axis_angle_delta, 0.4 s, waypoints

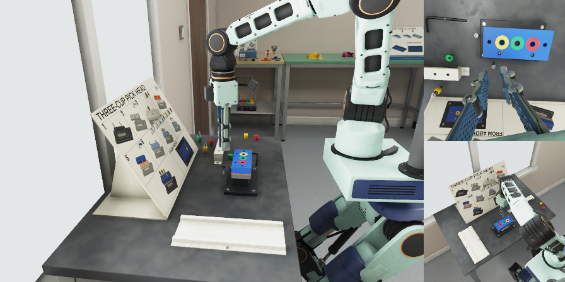R 432 67 961, -1 0 -100, -26 97 0, 22. Camera 389 923 1314, 9 -92 -38, -100 -8 -2

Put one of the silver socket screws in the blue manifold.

position: 0.4 -0.4 -3.1; rotation: 0.00 0.01 1.00 8.7
